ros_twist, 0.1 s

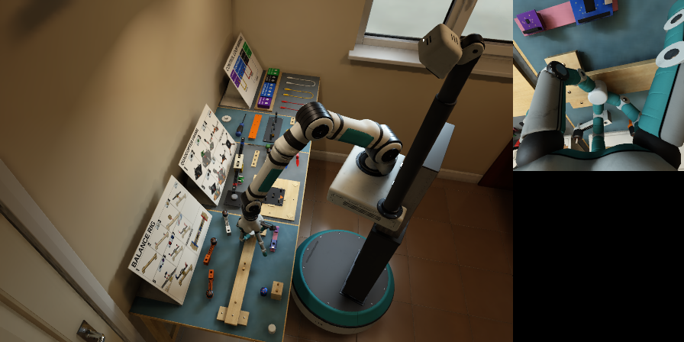R 404 383 35, 0 0 -100, 73 69 0, 20, tips 0 -21 130, 112 -36 130, 11 13 131, -10 13 131, -111 -36 130. Base. Camera -18 1058 1378, 33 -56 -76, -86 -52 1

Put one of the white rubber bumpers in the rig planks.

twist: {linear: {x: 0.002, y: -0.005, z: 0.020}, angular: {x: 0.00, y: 0.00, z: 0.00}}
gripper: {position: 0.005}
thumb: {thumb_x: 0.000, thumb_y: 0.000, thumb_z: 0.000}
index: {index_x: 0.000, index_y: 0.000, index_z: 0.000}
middle: {middle_x: 0.000, middle_y: 0.000, middle_z: 0.000}
ring: {ring_x: 0.000, ring_y: 0.000, ring_z: 0.000}
little: {little_x: 0.000, little_y: 0.000, little_z: 0.000}
cmd_vel: {linear: {x: 0.000, y: 0.000}, angular: {z: 0.00}}
